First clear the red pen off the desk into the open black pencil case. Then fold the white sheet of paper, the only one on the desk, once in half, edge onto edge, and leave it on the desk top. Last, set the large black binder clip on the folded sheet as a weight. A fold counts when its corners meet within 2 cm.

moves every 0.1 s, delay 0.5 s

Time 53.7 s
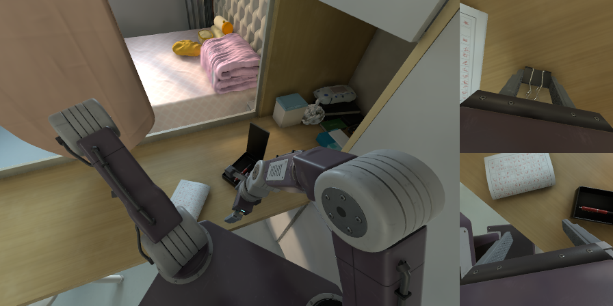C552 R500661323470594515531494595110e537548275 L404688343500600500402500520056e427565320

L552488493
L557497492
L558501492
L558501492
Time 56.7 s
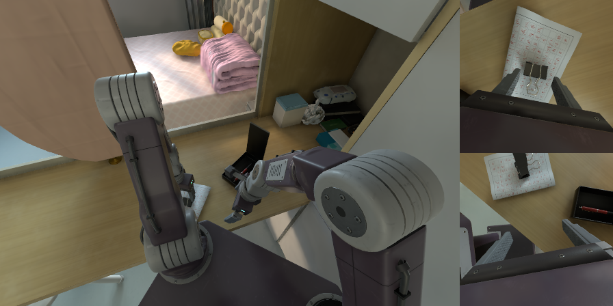C552 R499662323470594515531495595110e536548275 L450676337500600500402500520071e456549319

L473487504
L486493501
L495497500
hold
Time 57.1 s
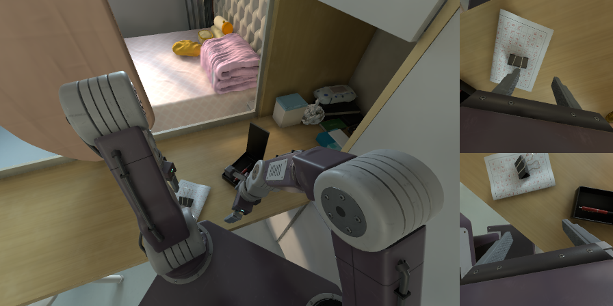C552 R499662323470594515531495595110e537548275 L435663340501600501402501520071e453544308

hold
hold
hold
hold
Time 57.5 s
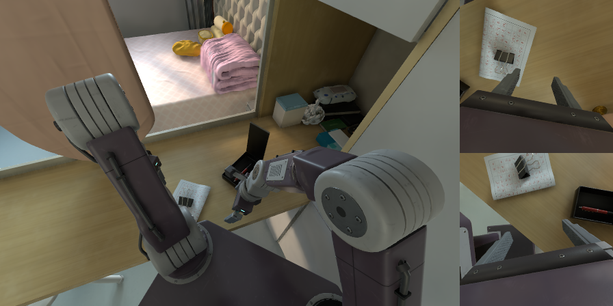C552 R500661323470594515531494595110e537548275 L425659342501600500402501520071e450544306

hold
hold
hold
hold
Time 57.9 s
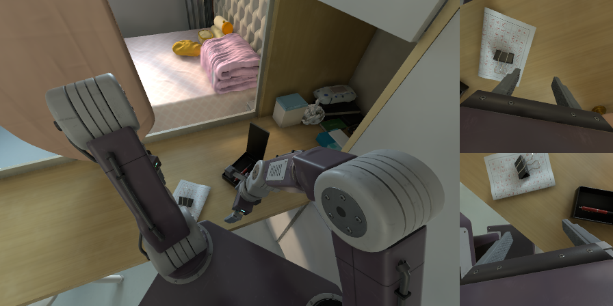C552 R500661323470594515531494595110e537548275 L425659342500600500402500520071e450544306

hold
hold
hold
hold
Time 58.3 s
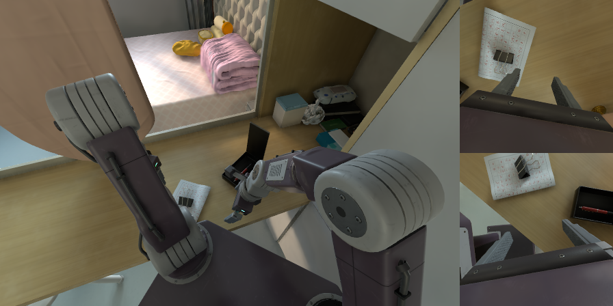C552 R500662323470594515531494595110e537548275 L425659342500600500402500520071e450544307

done
